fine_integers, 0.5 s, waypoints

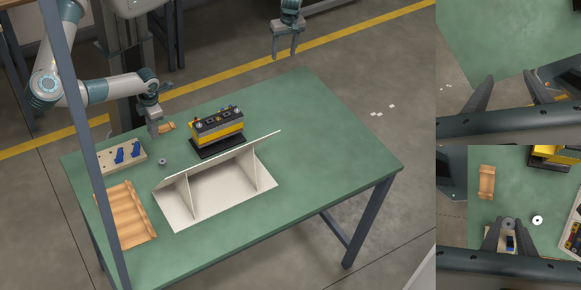R 417 -229 90, 0 0 -100, 98 -21 0, 29. L 490 373 187, 0 0 -100, -41 -91 0, 68. Base. Camera 1497 -880 1506, -48 43 -77, 65 76 2
41660,-22892,8971,24418,19737,-4,2911,48972,37328,18750,30695,-6523,-7,6795,0,0,0

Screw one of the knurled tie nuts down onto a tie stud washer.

44324,-19765,11858,17178,26294,-5,102,48970,37321,18758,30689,-6522,-5,6795,3,-1,-2
